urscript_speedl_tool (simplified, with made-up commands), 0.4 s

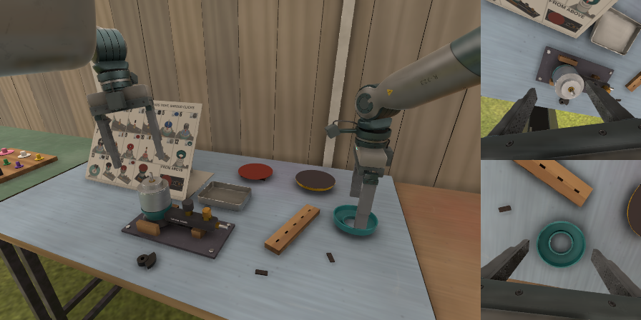R 280 372 519, 1 100 0, 30 0 95, 121. L -254 251 564, 16 97 -17, 98 -14 13, 95. Base. Camera 431, -1 42 91, 100 2 0

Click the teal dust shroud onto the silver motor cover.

right: speedl(in_tool([0.000, 0.000, 0.000, 0.00, 0.00, 0.00]), a=5)
right: rq_move(15)
left: speedl(in_tool([0.046, -0.053, -0.038, -0.40, -0.48, -0.19]), a=5)
left: rq_move(58)
set_base([0.000, 0.000, 0.000])
